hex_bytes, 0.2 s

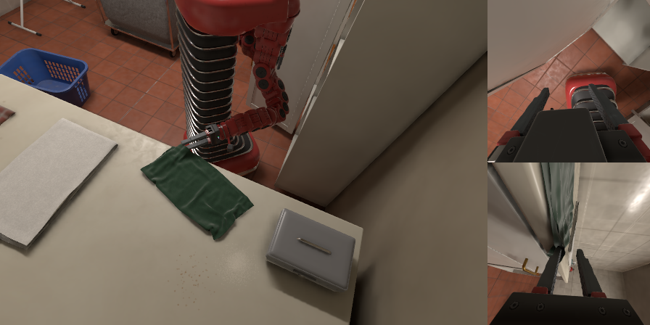R -125 824 574, -89 12 -44, -10 -99 -5, 31. L 336 1054 1439, 0 100 0, 38 0 -92, 80. Camera 1750, 10 84 53, 99 -12 0

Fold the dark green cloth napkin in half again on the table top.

80A8088148018077F79F28047FC803800800801000
